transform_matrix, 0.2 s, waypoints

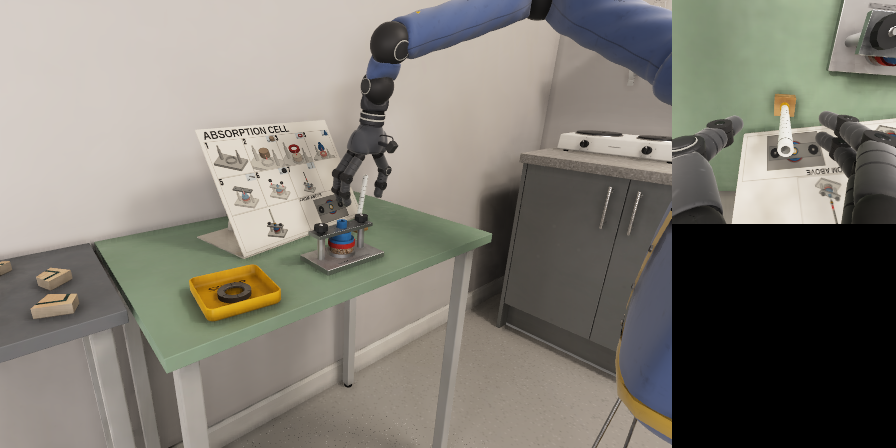R 771 -145 99, 14 0 -99, 17 99 3, 99, tips 0 -66 176, 15 55 178, -15 55 178. Base. Camera 169 646 359, 62 -71 -33, -75 -66 1
matrix: -0.975 0.168 0.142 0.771 0.171 0.985 0.005 -0.145 -0.139 0.029 -0.990 0.099; gripper: 0.099; thumb: 0.000 -0.066 0.176; index: 0.015 0.055 0.178; middle: -0.015 0.055 0.178
base: 0.000 0.000 0.000

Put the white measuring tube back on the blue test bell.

matrix: -0.975 0.168 0.142 0.771 0.171 0.985 0.006 -0.145 -0.139 0.030 -0.990 0.099; gripper: 0.093; thumb: 0.000 -0.064 0.176; index: 0.015 0.051 0.178; middle: -0.015 0.050 0.178
